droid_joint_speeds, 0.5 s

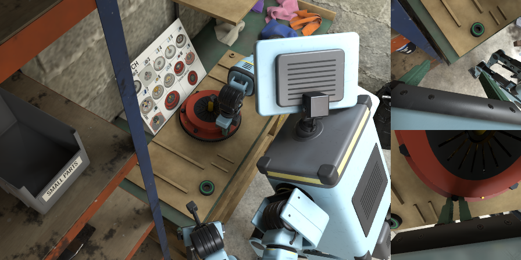R joints 134 18 -89 109 -80 90 -90, 427 -20 72, 0 0 -100, 1 -100 0, 14. L joints 149 115 -78 138 119 -93 -15, 289 399 154, 33 -35 -88, -72 -70 0, 110. Torso joints 300. Base. Camera 89 723 1237, 31 -48 -82, -84 -55 0

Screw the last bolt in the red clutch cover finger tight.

[0.03, -0.02, -0.04, -0.01, 0.02, -0.04, 0.64, 1.00, 0.00, 0.00, 0.00, 0.00, 0.00, 0.00, 0.00, 0.00, 0.001, 0.000, 0.000, 0.000]
